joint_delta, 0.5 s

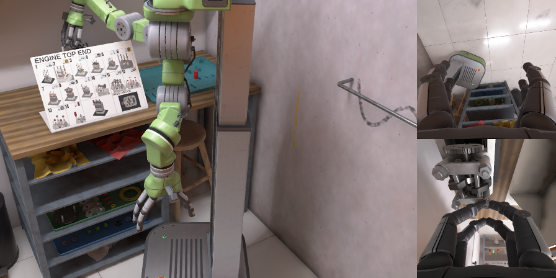R joints 42 27 47 42 75 -139 -104, 557 -509 1029, 30 19 -93, -55 83 0, 6, tips 18 -11 146, 18 11 145, -18 5 146, -18 -6 146. L joints 87 -59 89 78 127 138 -118, 96 468 924, 0 0 -100, 93 37 0, 126, tips 18 74 147, 18 -74 147, -18 -74 147, -18 74 147. Torso joints 742. Base. Camera 22 1412 1782, -4 -84 -54, -100 3 2

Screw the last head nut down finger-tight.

R471374574601320635793494t500514494i500479490m500479488r500520489 L499500500500499501501500
